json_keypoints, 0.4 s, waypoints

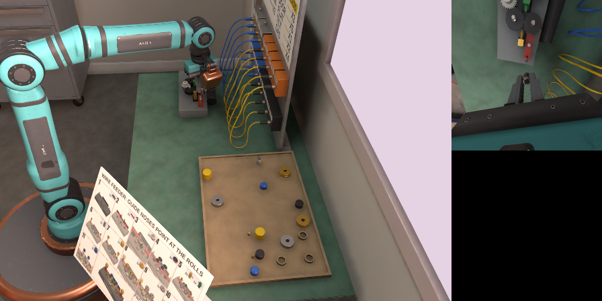R 650 1 142, 0 0 -100, 100 4 0, 13. Base. Camera 193 -1101 1018, 32 63 -71, 90 -44 2
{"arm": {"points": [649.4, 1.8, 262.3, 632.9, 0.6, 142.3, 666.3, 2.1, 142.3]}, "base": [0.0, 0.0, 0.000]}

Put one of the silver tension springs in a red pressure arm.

{"arm": {"points": [655.4, 24.1, 247.4, 645.6, 24.2, 127.4, 665.6, 25.1, 127.4]}, "base": [0.0, 0.1, 0.000]}
